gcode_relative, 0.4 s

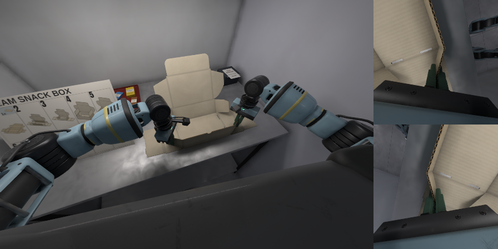R 497 -336 44, -10 10 -99, 76 65 -1, 3. L 457 -2 43, -7 -13 -99, -90 44 1, 3. Base. Head -11 53. Camera 167 -14 545, 59 -12 -80, -19 -98 0

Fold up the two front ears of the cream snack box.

T1 G91 G1 X13.8 Y35.2 Z1.3 A-1.9 B-2.4 C43.7 S1.1
T2 G91 G1 X22.2 Y-30.9 Z0.5 A2.0 B-1.9 C-43.8 S0.3
